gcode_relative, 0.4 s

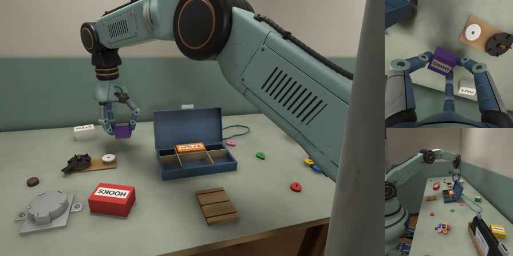R 554 315 79, -1 -5 -100, 20 98 -5, 41, tips 0 -43 147, 17 13 150, -18 12 151. Base. Camera -95 313 386, 84 -31 -44, -33 -94 4

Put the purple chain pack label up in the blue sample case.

G91 G1 X-38.4 Y1.4 Z3.0 A0.4 B-0.6 C1.5 S26.5
